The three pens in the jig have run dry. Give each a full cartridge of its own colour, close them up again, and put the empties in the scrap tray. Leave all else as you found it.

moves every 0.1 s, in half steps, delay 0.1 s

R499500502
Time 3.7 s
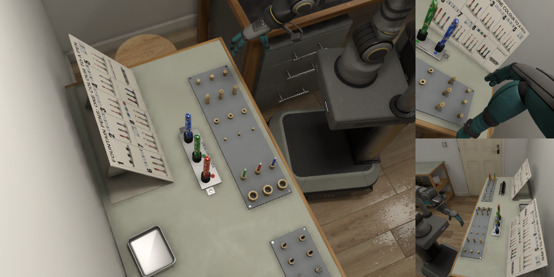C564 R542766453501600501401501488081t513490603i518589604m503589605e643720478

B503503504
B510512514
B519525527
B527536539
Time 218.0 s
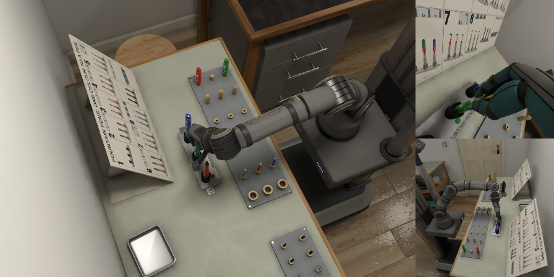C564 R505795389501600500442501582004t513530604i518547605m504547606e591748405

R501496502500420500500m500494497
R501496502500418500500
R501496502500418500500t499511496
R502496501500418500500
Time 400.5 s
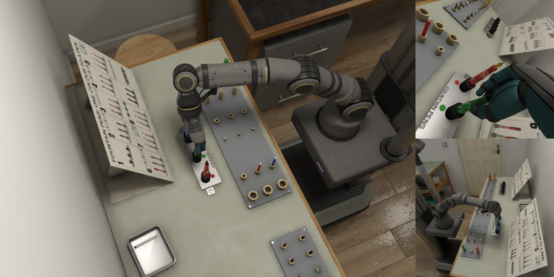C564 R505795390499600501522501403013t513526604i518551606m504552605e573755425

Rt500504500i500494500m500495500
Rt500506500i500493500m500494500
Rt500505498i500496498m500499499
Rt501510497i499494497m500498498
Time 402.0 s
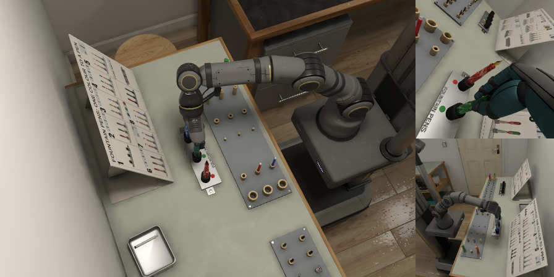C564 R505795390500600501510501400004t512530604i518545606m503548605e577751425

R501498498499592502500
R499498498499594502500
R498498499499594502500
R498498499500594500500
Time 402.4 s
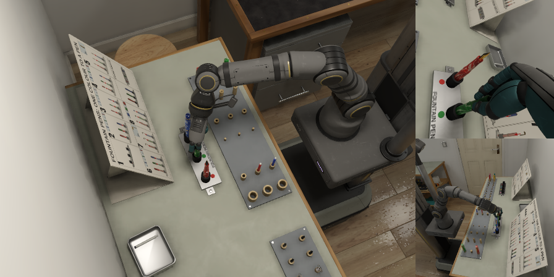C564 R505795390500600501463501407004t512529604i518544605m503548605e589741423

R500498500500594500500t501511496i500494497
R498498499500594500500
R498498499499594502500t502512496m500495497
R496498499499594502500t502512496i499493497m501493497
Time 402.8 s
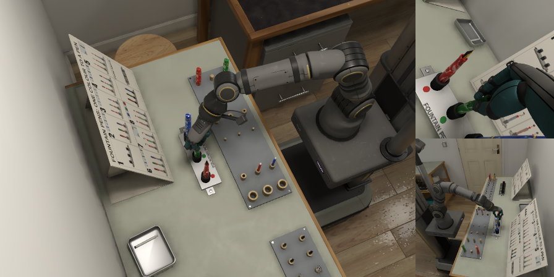C564 R506795390501600501422502438003t512530604i518544605m503549605e599737423

R496498499499594502500
R496498501499594502500
R496498501502596501500i499495498
R496498501502596501500
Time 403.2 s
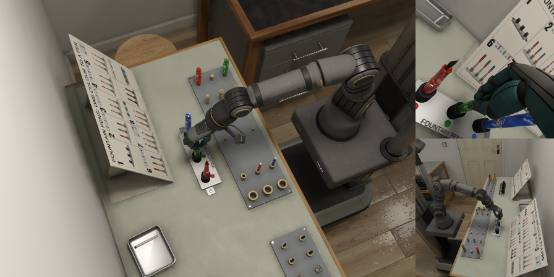C564 R505795389502600501401502483002t512531604i518543604m504549605e604736419

R498498501502596501500e495528427
R498498501501596502500
R499498502501596502500t502510497i499496499
R499498502501596502500t502511496i499495498m500492496
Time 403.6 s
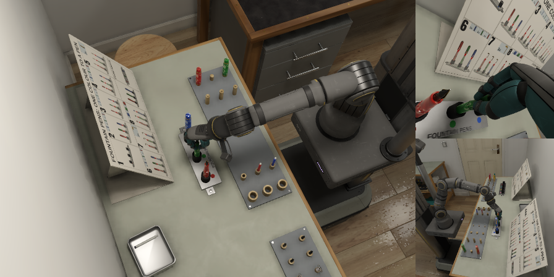C564 R505795389502600500406502534003t512531604i518543604m504550606e603739409

R498498499500594500500t502507498i499497499m500493497
R499498502500594500500t501508498
R499498502500592500500t501509497i499496498m500492497
R499498502500580500500t500507497
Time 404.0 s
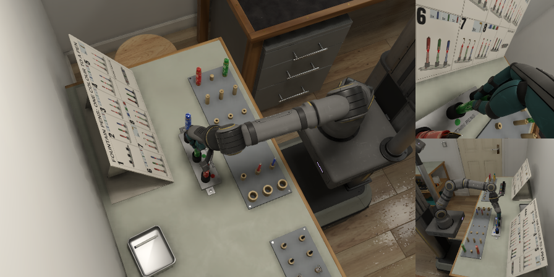C564 R504795389502600500435501576002t513531604i518543605m504550606e597748398

R501500502500564500500t500506498i500497499
R502500501500540500500
hold
Rt500508497i499496498m501492496
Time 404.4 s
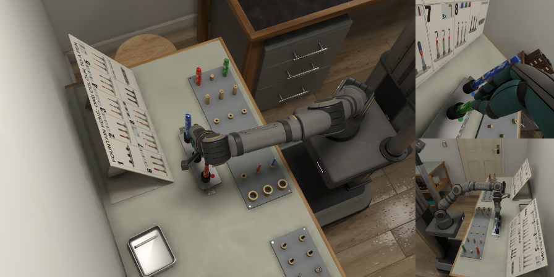C564 R504795389501600499469501595002t513532604i518543605m503549606e587758394

R502498501t499509497
Rt499510496i499495497m501491495
Ri500495498
R502498501500500500500
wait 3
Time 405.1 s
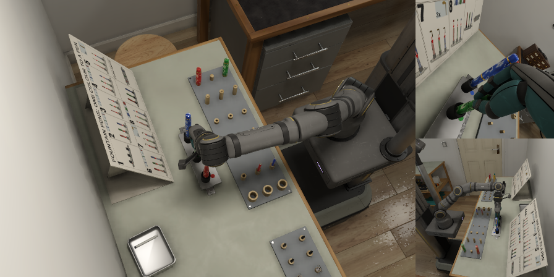C564 R504795389501600500473500596001t513532604i518542604m504550605e586759394

R499498502500500500500
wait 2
R502498501
Rt499509497i499497499
Rt499504499i500499500m500495498
R504498499499498498500t500499500i500500499m500500501
Ri500501500m500501500
Rt500499500i500501500m500501500
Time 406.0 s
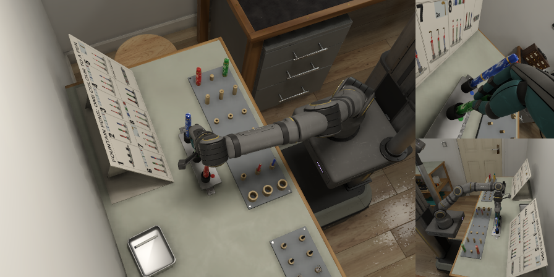C564 R504795389501600500473500596003t513531604i518543605m504550606e586759394

Rt500498500i500501500m500502499
Rt500496500i500502499m500503499
Rt500494500i500511500m500506499
Rt499494500i500513500
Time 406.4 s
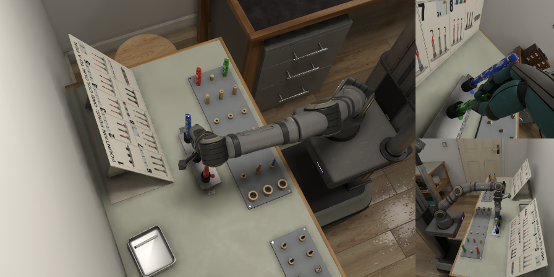C564 R504795388501600499473501596008t514529604i519546605m504553606e586759394

Ri499512500m500502500
Ri499504500m500499500
R499500502t500499501i499499501
hold
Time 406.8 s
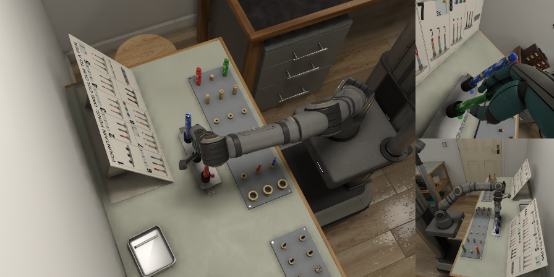C564 R505795389502600499473501596022t513523604i518559605m504557605e586759394

R499500502500488500500
R499500502500468500500
R501500502500440500500
R502500501500412500500
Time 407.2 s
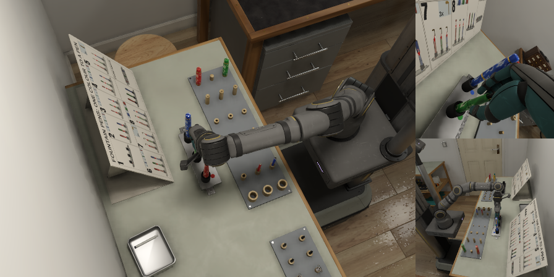C564 R505795389502600499467501595021t513523605i518557606m504556605e588758394

R502500501500392500500
R502500499499380502500
R504500499499376502500
R504500499498374501500
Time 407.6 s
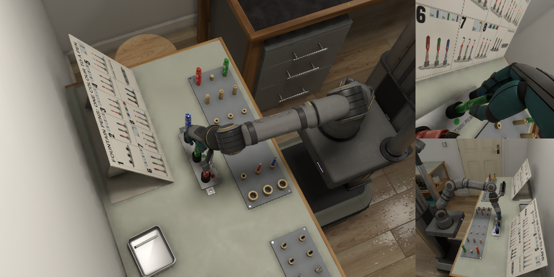C564 R505795389502600500425501566021t513523605i518556606m504556605e599745401

R504500499498374499500
R504498501498374499500
R503498503499374502500
R499494504499374504500
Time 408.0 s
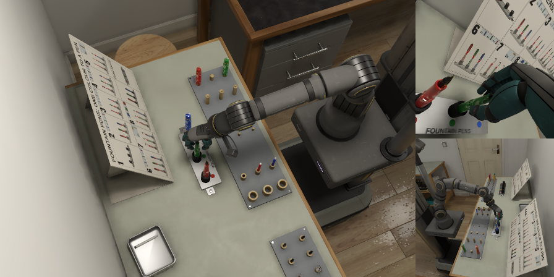C564 R506796389503600501400503503021t513523605i518556606m504556605e604737415

R496494505497374503500
R495494503495374503500
R495496503496374501500
R496496501494372500500
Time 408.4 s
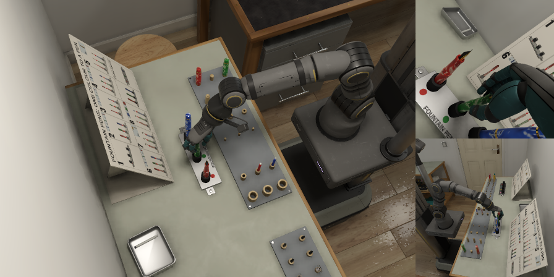C564 R506796390501600503420503440021t513523605i518556606m504556605e600737423

R497496503494372498500
R499496504494372498500
R498498506496384499500
R500498506496404499500
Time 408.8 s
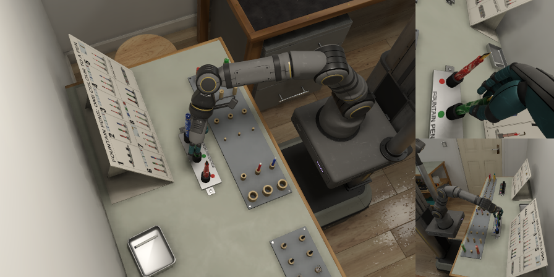C564 R505795390499600503477502403021t513523605i518556606m504556605e586744424

R500500506497432497500
R500500506499462498500
hold
hold
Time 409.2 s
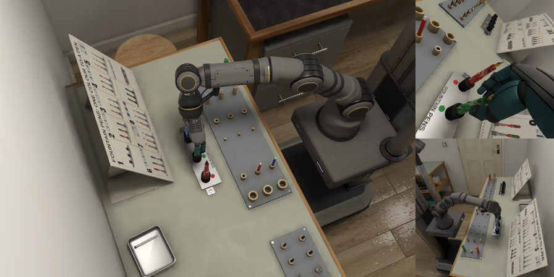C564 R505795390499600501520501402021t513523605i518556606m504556605e574754425

hold
hold
Rt500504500i500496500m500497500
Rt500506500i500494500m500495500
Rt500506500i500494500m500495500
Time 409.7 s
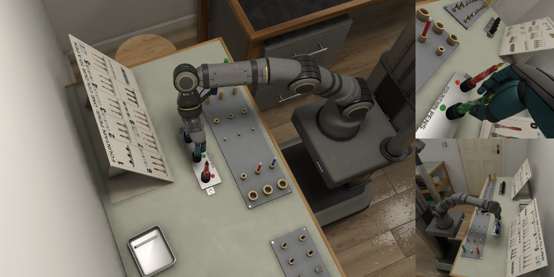C564 R505795390499600501522501403019t513524605i518556606m504556605e573755425

Rt500506500i500494500m500495500
Rt500506500i500494500m500495500
Rt500501499i500493499m500495500
Rt500503499m500499500
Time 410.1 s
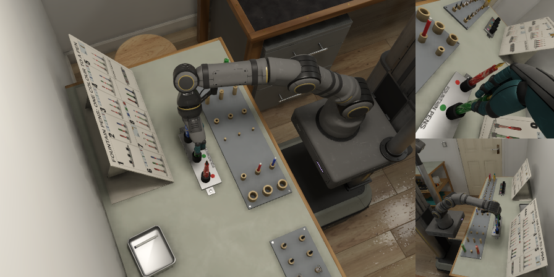C564 R505795390499600501522501403007t513529605i518548606m504550606e573755425

Rt500510497i500495498m500498499
Rt501517495i499493497m500496498
Rt501515495i499494497
Rm500496498
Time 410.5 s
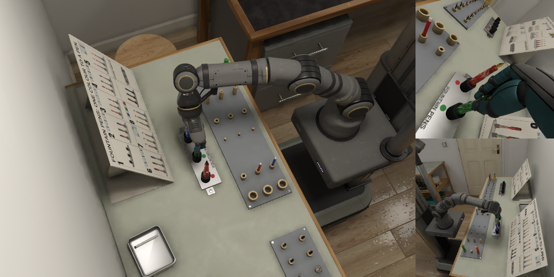C564 R505795391499600501522501403003t513531605i518545605m503549606e573755425

Rt500514495i500494497m501495497
Rt500515494i500492497m501494497
R499500498500502500500t500516494
R501500498500514500500m500493497
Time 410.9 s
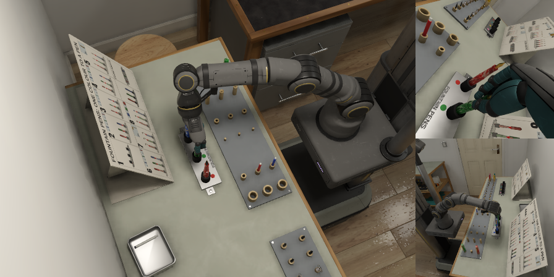C564 R505795391499600501522501403002t514532605i518544605m504549605e573755425

R501500498500532500500
R501500498500556500500t500516493
R499500496500574500500e571438493
R499498496500588500500
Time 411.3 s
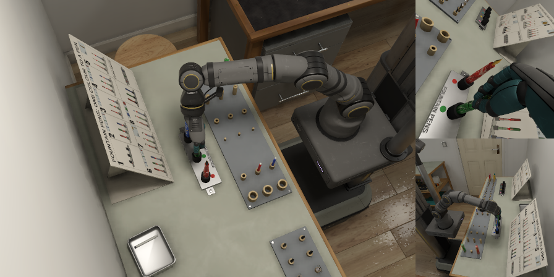C564 R505795391500600501504501400000t514533604i518542604m503549605e577750425

R499500498499592502500
R499500498499596502500i499497498m501492496
R498500499499596502500
R498498499500596500500
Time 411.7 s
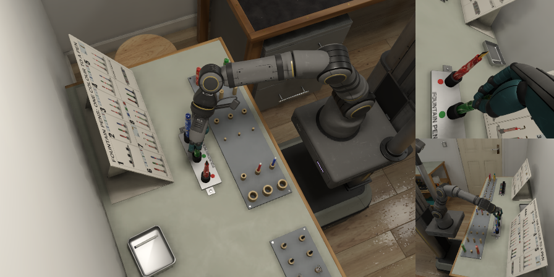C564 R506795390500600502456501410000t514533604i518542604m503549605e590741424

R498498499500594500500
R496498499500594500500
R496498499499594502500
R494498500499594502500
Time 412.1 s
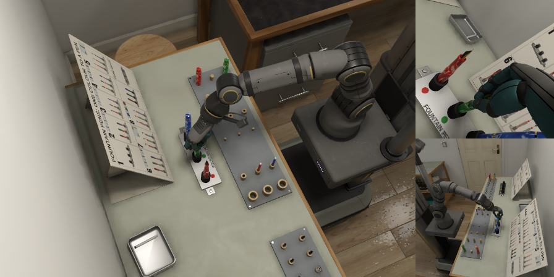C564 R506795390501600502417502444000t514534604i518543604m504550605e600736423

R494498500499594502500
R495498503499594502500t499514495i499496499m500490495
R495498503499596502500
R496498505499596502500
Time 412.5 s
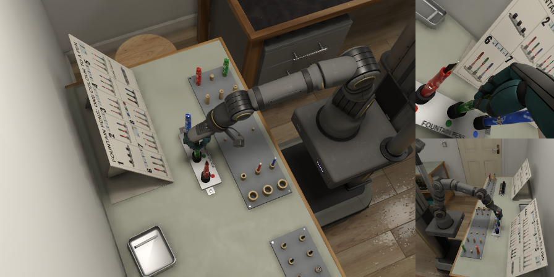C564 R506795389502600501400502491000t514534604i518543604m503550605e604736419

R496498505501596502500e493528429
R496498505502596501500
R496498505502596501500
R498498506500596500500
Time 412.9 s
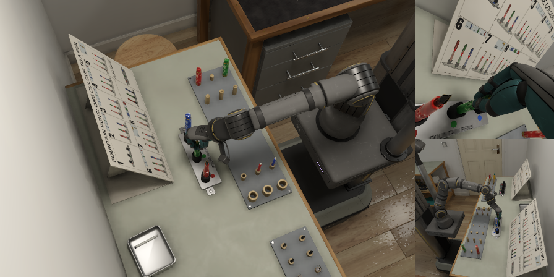C564 R505795389502600500409501541000t514534604i518543604m503550605e603739409

R498498506500596500500
R500498506500596500500
R501500504500592500500
R501500504500580500500
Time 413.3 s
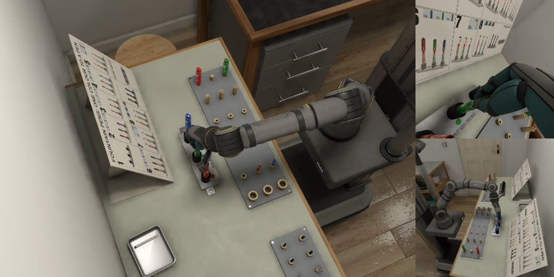C564 R504795389501600500441501581000t514534604i517542604m503550605e597748398

R503500505501562498500t498513495m501489495
R505500504501540498500
hold
R505500504
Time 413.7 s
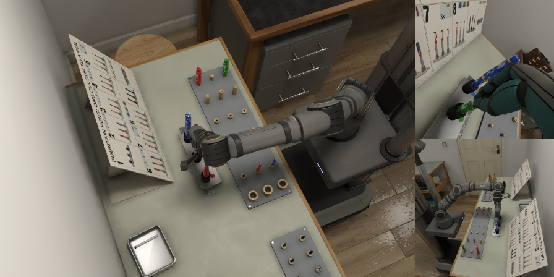C564 R504795389500600500470500595000t513535604i517541604m503550605e588758394

hold
hold
R501498502500500500500i500499500m501488494
hold
hold
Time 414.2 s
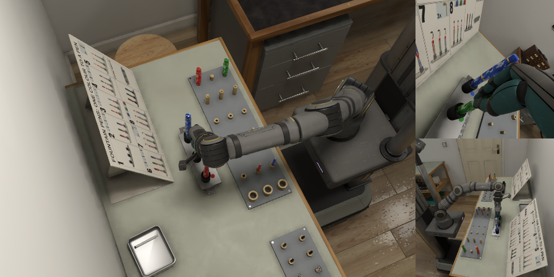C564 R504795389500600501472499596000t513535604i517541604m502550605e586759394

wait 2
R501498502500500500500
hold
Rt498513495i499495497
hold
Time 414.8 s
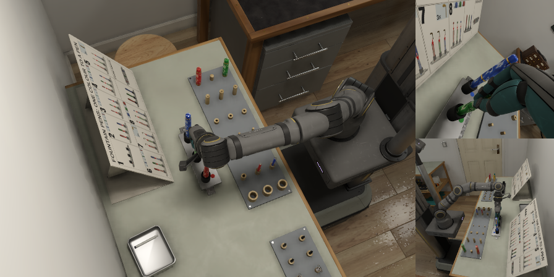C564 R504795389499600501472498596000t513534604i517540603m502550605e587759394

Rt499508497i500497499m501492497
R506500502497500495500t500502499i500502501m500498499
R510500503495500494500t501500500i501503502m500501500
Rt500499500i501504502m500502500
Rt500499500i500505501m500502500
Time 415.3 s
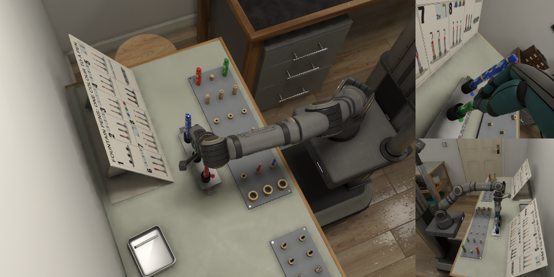C564 R504795389499600501472499596000t513533605i517538603m502552606e587759394

Rt499498500i500506501m500502500
Rt499493499i500514501m500506499
Rt500491500i500519502m501506500
Ri500521502m501504500
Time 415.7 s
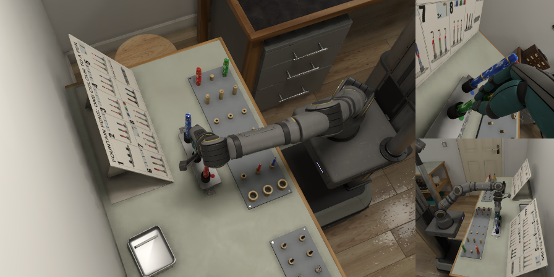C564 R504795388500600500472500596008t513529604i518542602m502556605e587759394

Ri500522503m501500500
Rt500498500i499521503m501498500
Ri500502501
R500502500499494498500i500493501
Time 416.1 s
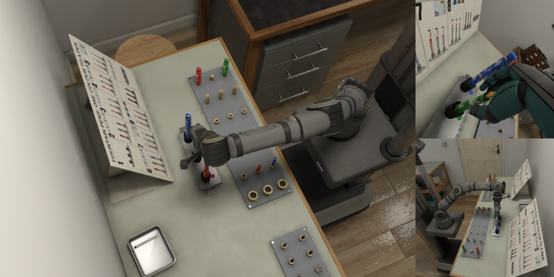C564 R505795389500600500473500596026t513523604i517566605m503557606e587758394

R502502501499476498500i500491500
R502502501499452498500
R502500501500422500500
R501498502500400500500
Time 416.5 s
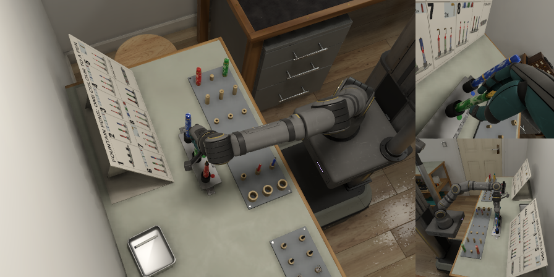C564 R505795389502600500459501591021t513523604i517557605m504557606e590755395

R501498502500384500500
R501500502500376500500
R502500501498374499500
R502500501498374501500
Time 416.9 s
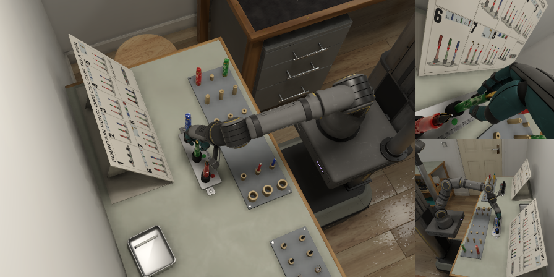C564 R505795390502600501414502551021t513523604i517557605m504557606e601743403

R501498502498374501500
R501496502498374501500
R499494504498374501500
R497494503497374503500
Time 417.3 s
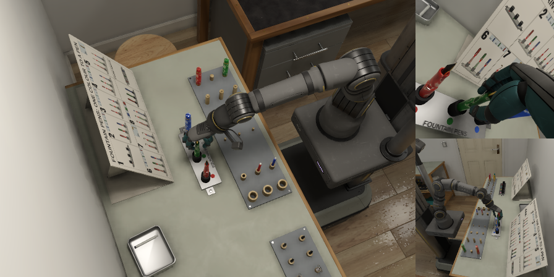C564 R506796390503600502401503484021t513523604i517557605m504557606e604736418

R495494503497374503500
R494496500495374503500
R494496500496374501500
R496498501494372500500
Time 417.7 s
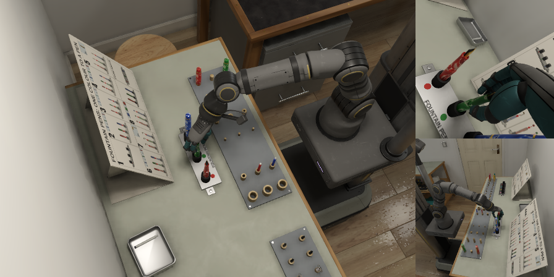C564 R506795390500600504433503426021t513523604i517557605m504557606e598737423

R496498501494372498500
R498498501494378498500
R499500504497396497500
R501502504497420497500
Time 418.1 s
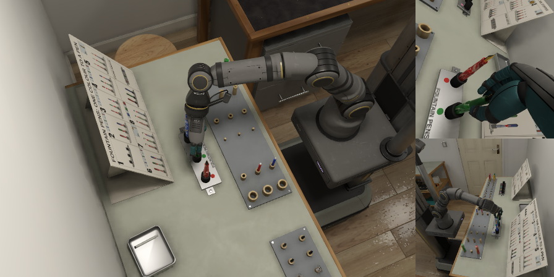C564 R505795390499600502494502400021t513523604i517557605m504557606e583746424

R501502502499450498500
hold
hold
hold
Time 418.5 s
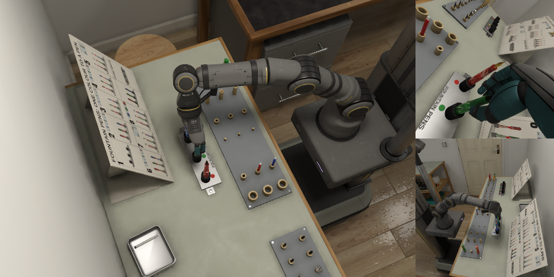C564 R505795390499600501522501403021t513523604i517557605m504557606e573755424

R499500502
hold
Rt500503500i500497500m500495500
Rt500504500i500496500m500494500
Ri500496500m500494499
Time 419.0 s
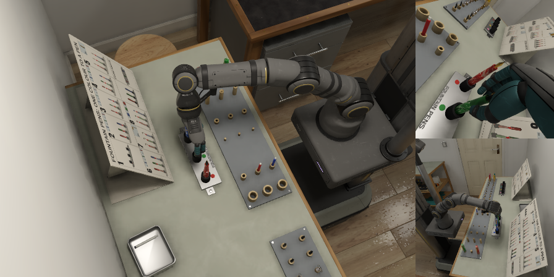C564 R505795390499600501523501403018t513524604i517555605m504554606e573755424

Rt500504500i500495500m500494499
Rt500504500i500495500m500495500
Rt500504500i500495500m500496500
Rt500499500i500495500m499500500
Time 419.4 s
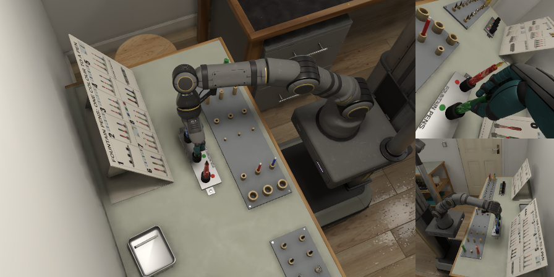C564 R505795390499600501523501403008t513528605i517549605m504548605e573755424

Ri500495500m500501500
Rt500506498i500498499m500498499
Rt501512497i500496498m500496499
Rt501510498i500497498
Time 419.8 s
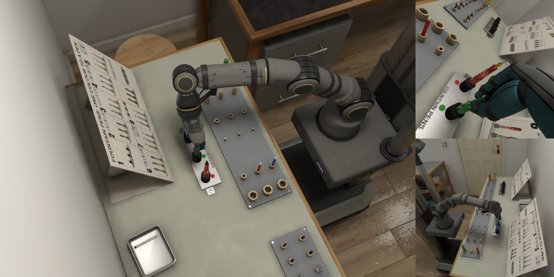C564 R505795390499600501523501403007t513528604i517547606m503547605e573755424

Ri500496498
Rt500509497i500494498
Rt500510496m501496498
Ri499494498
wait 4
R500498500t501511496i500494497
Ri500493497
Rt501512496
Rm500496498
hold
Rt501513496
hold
hold
R502498501500510500500
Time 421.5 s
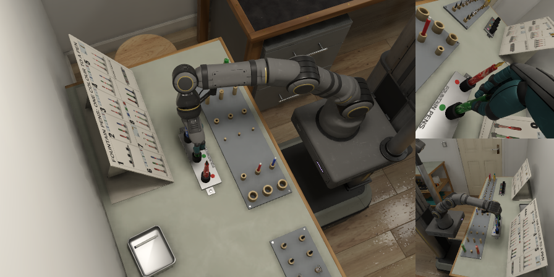C564 R505795390499600501523501403004t513529604i518547605m503546605e573755424

R502498501500524500500
R502498501500546500500
R502498501499568502500i499493497m500495497e566438495
R500498500499584502500
